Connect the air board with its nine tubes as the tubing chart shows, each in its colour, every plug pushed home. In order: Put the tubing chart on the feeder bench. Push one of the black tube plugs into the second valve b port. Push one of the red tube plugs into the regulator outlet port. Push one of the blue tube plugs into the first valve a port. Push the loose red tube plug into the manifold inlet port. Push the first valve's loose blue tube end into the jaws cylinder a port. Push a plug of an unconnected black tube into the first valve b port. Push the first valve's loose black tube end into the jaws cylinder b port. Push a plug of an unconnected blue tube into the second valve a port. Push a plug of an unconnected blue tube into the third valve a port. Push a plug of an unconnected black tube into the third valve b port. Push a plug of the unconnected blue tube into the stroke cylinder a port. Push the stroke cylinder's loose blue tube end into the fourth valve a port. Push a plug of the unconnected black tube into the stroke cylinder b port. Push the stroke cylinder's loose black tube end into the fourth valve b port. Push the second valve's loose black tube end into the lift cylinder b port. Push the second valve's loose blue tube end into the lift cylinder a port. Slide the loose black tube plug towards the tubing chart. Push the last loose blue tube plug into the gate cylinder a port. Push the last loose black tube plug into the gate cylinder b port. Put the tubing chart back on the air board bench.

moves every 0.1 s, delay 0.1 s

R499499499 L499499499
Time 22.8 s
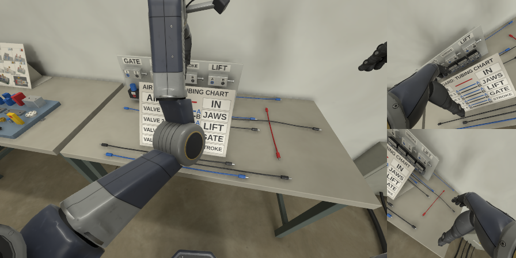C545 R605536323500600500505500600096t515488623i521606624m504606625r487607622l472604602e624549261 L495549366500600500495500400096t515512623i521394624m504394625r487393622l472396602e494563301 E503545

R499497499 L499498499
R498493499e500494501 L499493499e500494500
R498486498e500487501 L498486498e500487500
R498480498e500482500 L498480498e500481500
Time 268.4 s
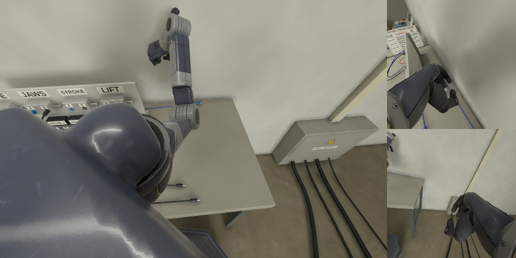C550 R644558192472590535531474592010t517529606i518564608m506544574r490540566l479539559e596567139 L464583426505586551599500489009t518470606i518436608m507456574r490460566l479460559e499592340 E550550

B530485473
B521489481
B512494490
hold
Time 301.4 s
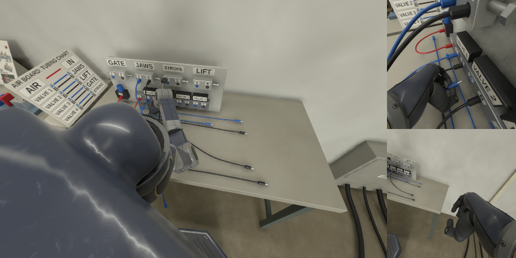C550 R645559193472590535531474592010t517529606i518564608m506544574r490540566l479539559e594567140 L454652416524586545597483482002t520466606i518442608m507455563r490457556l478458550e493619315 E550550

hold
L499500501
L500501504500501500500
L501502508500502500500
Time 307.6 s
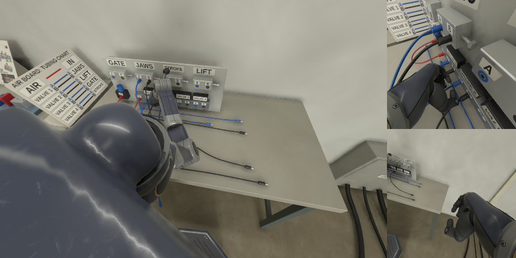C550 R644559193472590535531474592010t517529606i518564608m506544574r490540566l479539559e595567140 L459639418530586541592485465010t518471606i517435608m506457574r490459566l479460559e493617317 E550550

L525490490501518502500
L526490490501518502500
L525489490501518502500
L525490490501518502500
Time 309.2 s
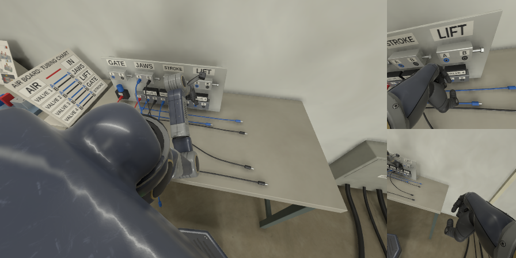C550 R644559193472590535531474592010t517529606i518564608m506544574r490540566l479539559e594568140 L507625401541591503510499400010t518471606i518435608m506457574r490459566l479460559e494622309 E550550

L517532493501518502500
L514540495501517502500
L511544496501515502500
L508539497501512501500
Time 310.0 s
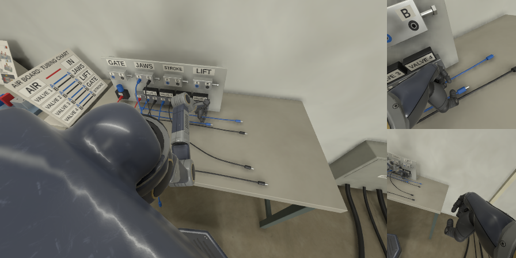C550 R644559193472590535531474592010t517529606i518564608m506544574r490540566l479539559e594567140 L518652396534593489469501405010t518471606i518435608m506457574r490459566l479460559e490625303 E550550

hold
hold
hold
L505510497500496500500t500499500i500502500
L511521494500493500500t500494498i501506498m500500498r500500498l500500499
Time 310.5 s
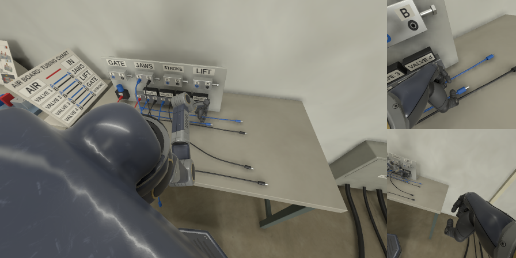C550 R644559193472590535531474592010t517529606i518564608m506544574r490540566l479539559e594568140 L519652396534593490470501405010t518470606i518435608m506457574r490459566l479460559e491625303 E550550

L510521494500495500500t500498499i500502499m500499500r500500499l500501500
L505516497500497500500t501493497i501506497m500500498r500500498l500500498
L500513500t500502501i500498501m500500501r500500501l500500501
L499511501m500500501
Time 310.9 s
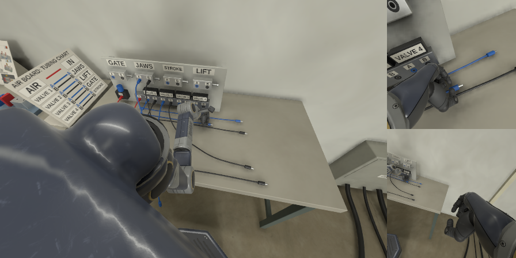C550 R644559193472590535531474592010t517529606i518564608m506544574r490540566l479539559e594567140 L523661395535593492476500403002t518465604i518440606m506456573r490459565l479461558e490627298 E550550

L499506505
L500504507
L500504505
L500505501
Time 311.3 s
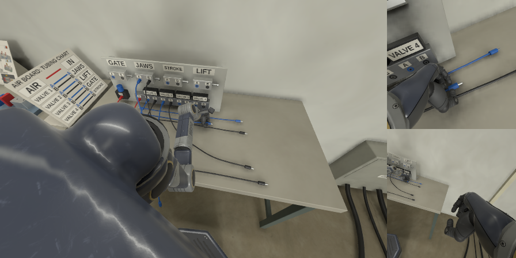C550 R644559193472590535531474592010t517529606i518564608m506544574r490540566l479539559e594567140 L523664397535593492476500403007t518469606i518437607m506456574r490459566l479461559e491627299 E550550

L499503499
hold
Lt500501501
hold
Lt500497501i500504500
Lt500496501
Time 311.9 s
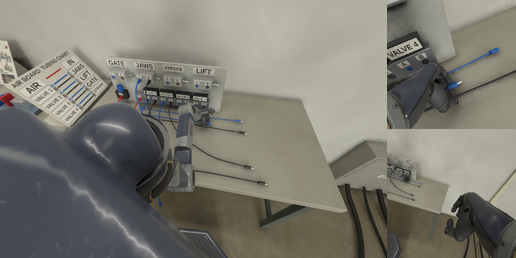C550 R645559193472590535531474592010t517529606i518564608m506544574r490540566l479539559e594568140 L523665397535593492476500403007t518469606i518437607m506456574r490459566l479461559e491627300 E550550

Li500505500
Lt499500500i500501500
Lt500492496i501508496m500500499r500500499l500500499
Lt501483490i503515490m500500497r500500497l501500497
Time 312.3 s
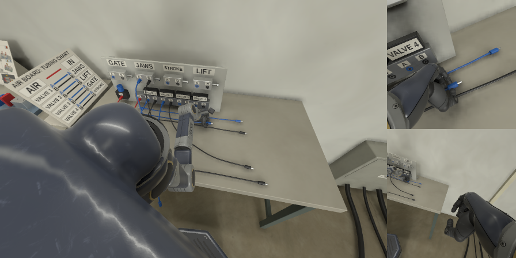C550 R645559193472590535531474592010t517529606i518564608m506544574r490540566l479539559e595568140 L523665397535593492476500403004t518467607i518440608m506456574r490459566l479461559e491627300 E550550

L499502500t503477486i505520486
Lm500500497r500500497
Li503520487m500500497r500500497l501500498
Lm500500497l500500498
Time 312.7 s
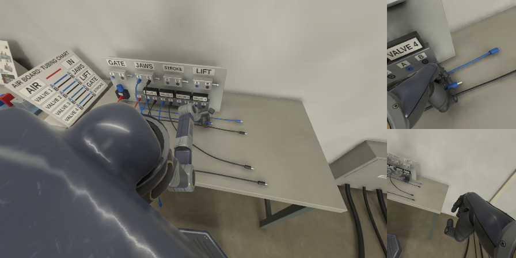C550 R645559193472590535531474592010t517529606i518564608m506544574r490540566l479539559e594568140 L523665397535593492476500403001t518465605i518442607m506456571r490459563l479461557e491627300 E550550

Lm500500497r500500497l500500498
Lm500500497r500500497l500500498
L499500500500500499500
L498493500499500496500t502479487i504521486m500500497r500499497l500499498
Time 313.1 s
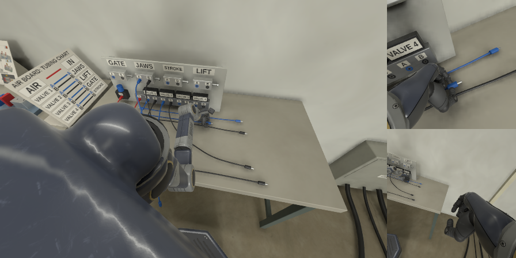C550 R645559193472590535531474592010t517529606i518564608m506544574r490540566l479539559e594567140 L523665397535593492476500403001t518465606i519442607m507456567r490460560l479461554e491627300 E550550

L496485500498498493500
L490484501499492493500
L484488501500486496500m500499498r499499499l500499499
L482492501500483498500
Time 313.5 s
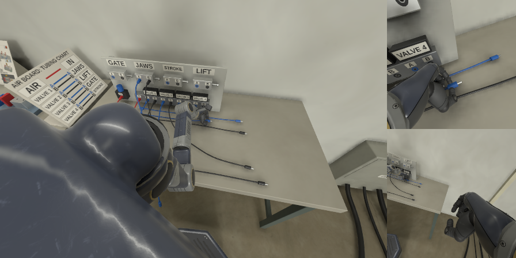C550 R644559193472590535531474592010t517529606i518564608m506544574r490540566l479539559e594567140 L521660397542590492482500402001t518464606i519442608m507456564r490459557l479460552e490627299 E550550

L481494501500481499500
L481494501500481499500t503478486r500499499l500499499
L481494502500482500500
L481494502500482500500
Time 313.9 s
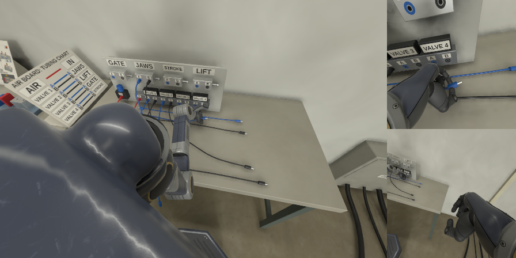C550 R644559193472590535531474592010t517529606i518564608m506544574r490540566l479539559e594567140 L513657398545589505510501400001t518464606i519442608m507455563r490458557l478459551e489629293 E550550

L480494502501482500500
L480494501501482499500
L480494501500482499500
L481493502500482500500
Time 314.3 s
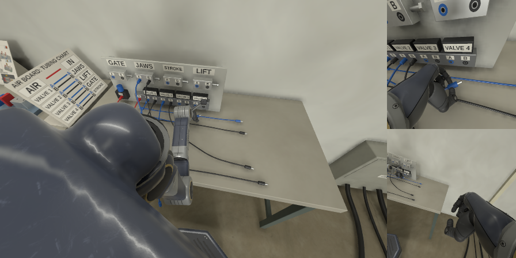C550 R644559193472590535531474592010t517529606i518564608m506544574r490540566l479539559e594567140 L505654399542589518537501407001t518464606i519442608m507455563r490457556l478458551e489630289 E550550

L482493502500482500500
L482494502500482499500
L481494502500482499500
L482494502500482500500
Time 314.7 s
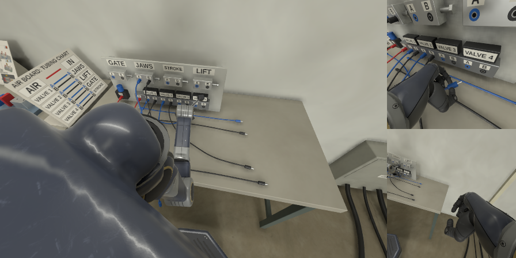C550 R645559193472590535531474592010t517529606i518564608m506544574r490540566l479539559e594567140 L497651400536588529562501421001t518464606i519442608m507455563r490457556l478458551e490630289 E550550

L482494502501481500500
L483495501500481499500
L483494501500482499500
L482494502500482500500
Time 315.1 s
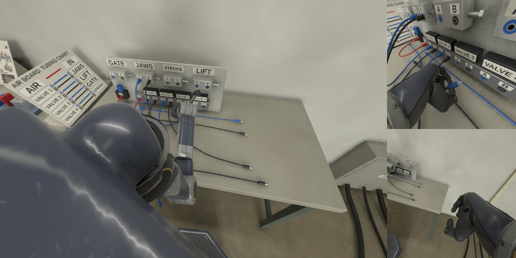C550 R645559193472590535531474592010t517529606i518564608m506544574r490540566l479539559e594567140 L489649401527588539581501442001t518464606i519442608m507455563r490457556l478458551e493629291 E550550

L482494502500482500500
L482494503500482500500
L483496505500483500500
L488503510500487499500
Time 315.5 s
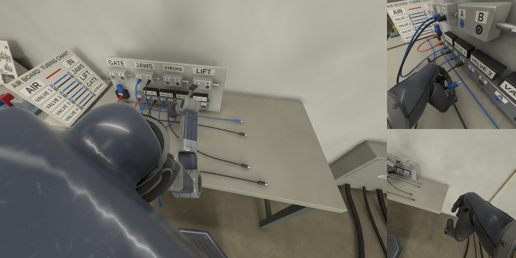C550 R644559193472590535531474592010t517529606i518564608m506544574r490540566l479539559e594568140 L482646402517588545593500464001t518464606i519442608m507455563r490457556l478458551e497627296 E550550

L494511516500491500500
L498515519500495500500
L500514517
L500509509
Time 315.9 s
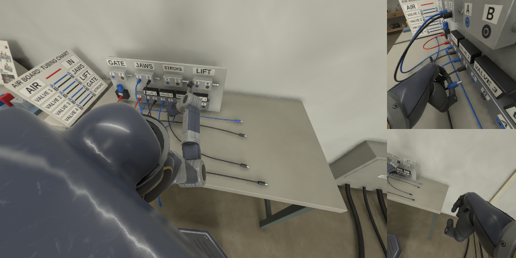C550 R644559193472590535531474592010t517529606i518564608m506544574r490540566l479539559e594567140 L478650409509588547598500481001t518464606i519442608m507455563r490457556l478458551e500623303 E550550

hold
hold
hold
L499500500
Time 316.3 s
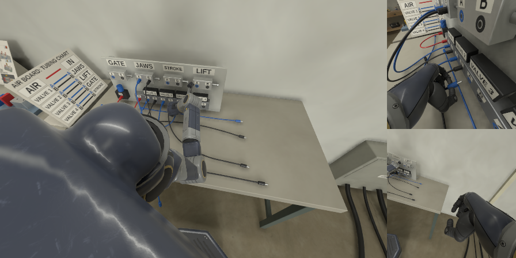C550 R644559193472590535531474592010t517529606i518564608m506544574r490540566l479539559e594567140 L478652412509588547598500482001t518464606i519442608m507455563r490457556l478458551e500622305 E550550

hold
hold
hold
hold
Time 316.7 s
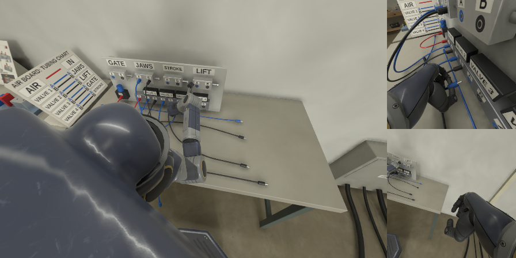C550 R644559193472590535531474592010t517529606i518564608m506544574r490540566l479539559e594567140 L478652412509588547598500481001t518464606i519442608m507455563r490457556l478458551e500622305 E550550

hold
hold
hold
hold
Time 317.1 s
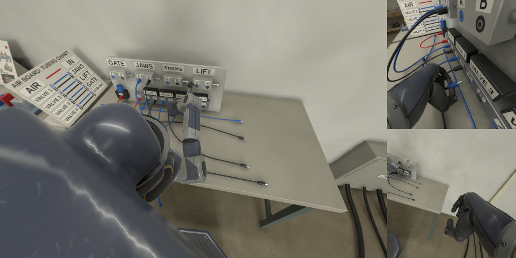C550 R644559193472590535531474592010t517529606i518564608m506544574r490540566l479539559e594567140 L478652412509588547598500481001t518464606i519442608m507455563r490457556l478458551e500622305 E550550

hold
L500500504
L501501508
L501502509
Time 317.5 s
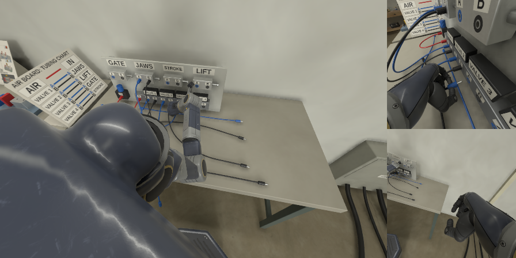C550 R644559193472590535531474592010t517529606i518564608m506544574r490540566l479539559e594568140 L478652413509588547598500481001t518464606i519442608m507455563r490457556l478458551e500622305 E550550

L501502508
L500501506
L500500504
L500501503
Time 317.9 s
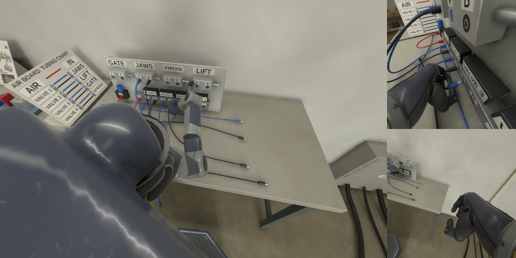C550 R644559193472590535531474592010t517529606i518564608m506544574r490540566l479539559e594567140 L479653416509588547598500481001t518464606i519442608m507455563r490457556l478458551e501620308 E550550

L500500503
L500499503
L500499502
L501497503
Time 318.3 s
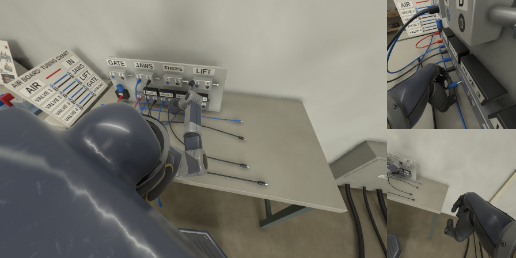C550 R644559193472590535531474592010t517529606i518564608m506544574r490540566l479539559e594567140 L479653417509588547598500482001t518464606i519441608m507455563r490457556l478458551e501619310 E550550

L501496503
L501495504
L501494504
hold
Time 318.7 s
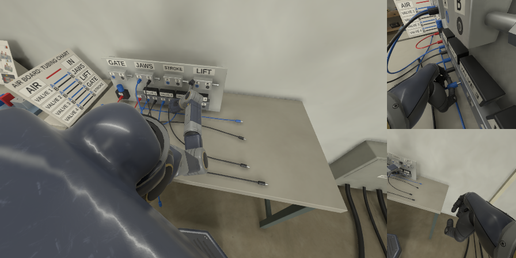C550 R645559193472590535531474592010t517529606i518564608m506544574r490540566l479539559e595567140 L480652418509588547598500482001t517464606i518441608m507455563r490457556l478458551e502619311 E550550

hold
hold
L501497502501502500500
L501496502501503500500
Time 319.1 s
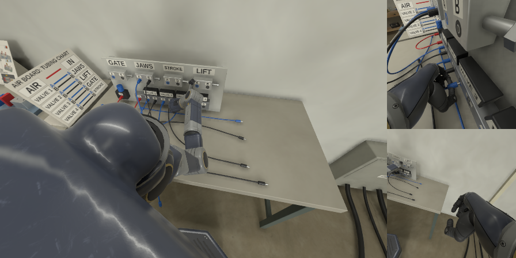C550 R645559193472590535531474592010t517529606i518564608m506544574r490540566l479539559e595567140 L480652418509588547598500482001t517464606i518441608m507455563r490457556l478458551e502618311 E550550

L501496504
L502496507
L503496509
L503497510t505479486i505522484
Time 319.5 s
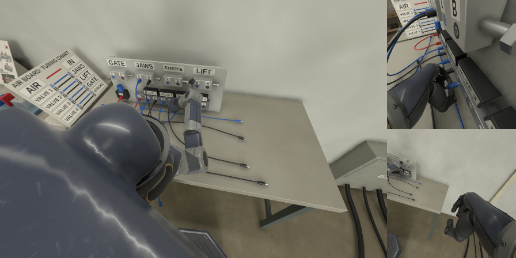C550 R645559193472590535531474592010t517529606i518564608m506544574r490540566l479539559e595568140 L480651420510588547598500480001t516464606i518441609m507455563r490457556l478458551e502618312 E550550

L504496511
L504496511
L502496510
L501497509
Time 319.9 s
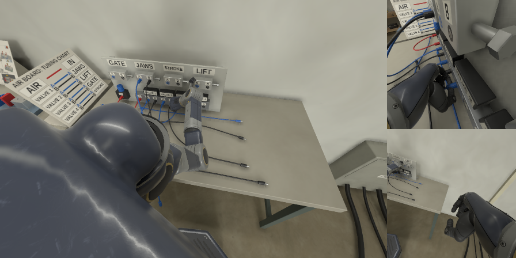C550 R645559193472590535531474592010t517529606i518564608m506544574r490540566l479539559e595568141 L480651421509588547598500480001t515464606i518441609m507455563r490457556l478458551e502617314 E550550

L502497508
L503498508
L504497509
L504496509
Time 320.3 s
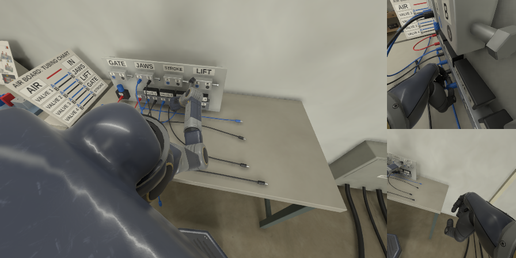C550 R645559193472589535531474592010t517529606i518564608m506544574r490540566l479539559e595568141 L480651422509588547598500480001t515464606i518441609m507455563r490457556l478458551e502617315 E550550

hold
L503496509
L501497504
L500498500
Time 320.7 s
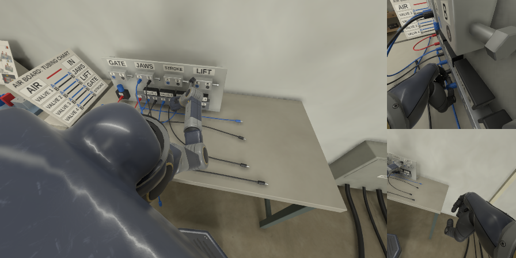C550 R645559193472590535531474592010t517529606i518564608m506544574r490540566l479539559e595568141 L480651422509588547598500480001t515464606i518441609m507455563r490457556l478458551e502617315 E550550

L500499500
L500499500
hold
hold
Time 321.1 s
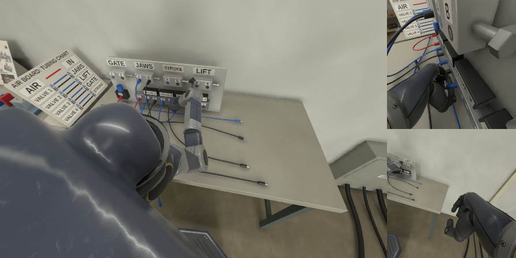C550 R645559193472590535531474592010t517529606i518564608m506544574r490540566l479539559e595567140 L480651421510588547598500480001t515464606i518441609m507455563r490457556l478458551e501617313 E550550

Lt504484490i504517489
Lt501494497i501507497
Lt500501500i500499500
Lt500502500i500498500
Lt500504501i500497500
Lt500504500i500496499
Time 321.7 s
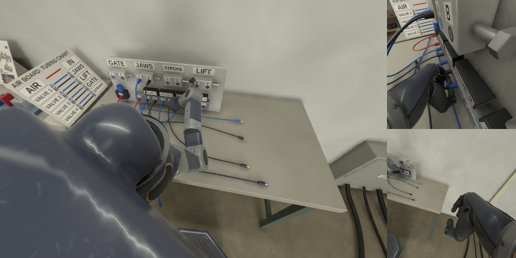C550 R644559193472590535531474592010t517529606i518564608m506544574r490540566l479539559e594568140 L480651421510587548598500479003t515465606i518439609m507455563r490457556l478458551e501617313 E550550

Lt501504501i499496499m500501505r500500503l501502502
Lt502502500m500502507r500501504l500501503
Li500499499m500502508r500502507l500501504
Lt501501500m500500506r500501504l500501503
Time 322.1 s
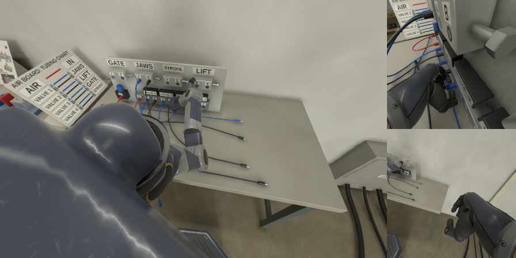C550 R644559193472590535531474592010t517529606i518564608m506544574r490540566l479539559e594567140 L480651421510587548598500479009t516470607i517435608m507456567r490458558l478459552e501617313 E550550

L498498498i500501500m500499504r500499504l501502504
L498489494m500499503r500500502
L498479488500501500500r500500502l501501504
L504477483500505500500l500500502
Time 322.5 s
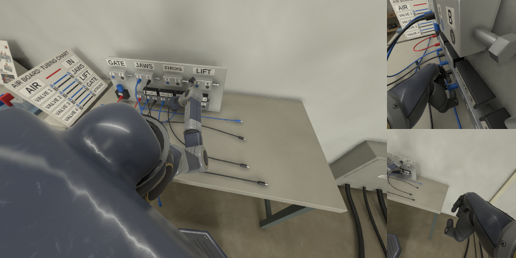C550 R644559193472590535531474592010t517529606i518564608m506544574r490540566l479539559e594568140 L480649420510587547598500479010t517471607i517435608m507457573r490458564l478461557e502618312 E550550

L512481481499510501500r500501501
L519490482499514501500r500501501
L524499485499517501500
L526504487499518501500r500500501
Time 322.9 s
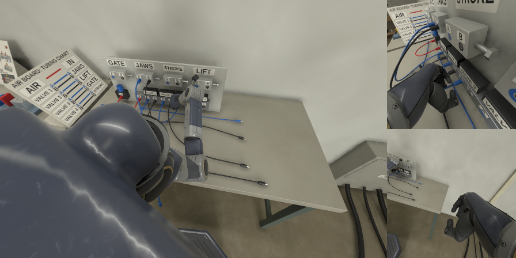C550 R644559193472590535531474592010t517529606i518564608m506544574r490540566l479539559e594568140 L484641413514588546595501469010t517471607i517435608m507456574r490459565l478461559e501622305 E550550

L526504487499518501500
L526504486500518501500
L526504485500518501500
L525505486499518501500
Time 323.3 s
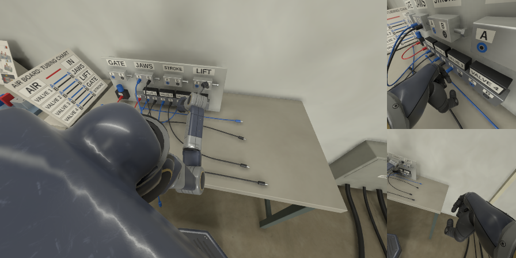C550 R644559193472590535531474592010t517529606i518564608m506544574r490540566l479539559e594567140 L498643405525589539581503441010t517471607i517435608m507456574r490460566l478461559e498626296 E550550

L525505486499518501500
L525505486499518501500
L526505486499518501500
L526504486499518501500
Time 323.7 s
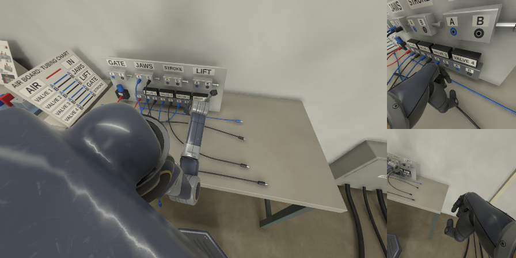C550 R644559193472590535531474592010t517529606i518564608m506544574r490540566l479539559e594567140 L510645399533590529561503421010t517471607i517435608m507456574r490460566l478461559e494629290 E550550

L526504486499518501500
L526504486499517501500
L527504486500518501500
L527504487500518501500
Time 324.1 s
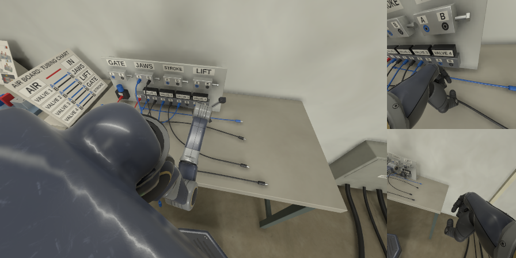C550 R644559193472590535531474592010t517529606i518564608m506544574r490540566l479539559e594567140 L523647392537591518537503407010t517471607i517435608m507456574r490460566l478461559e491630287 E550550

R498499500 L526503487499518501500
L525503486499518501500
L525503486499517501500
L526503486499518501500
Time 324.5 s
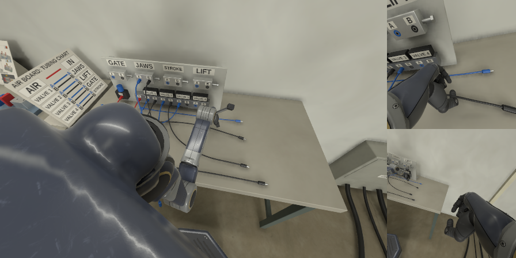C550 R644559193472590535531474592010t517529606i518564608m506544574r490540566l479539559e594568140 L535649385539592507510503401010t517471607i517435608m507456574r490460566l478461559e491630287 E550550

L526503486499518501500
L526503487499518501500
L526503487499518501500
L526503487499517501500
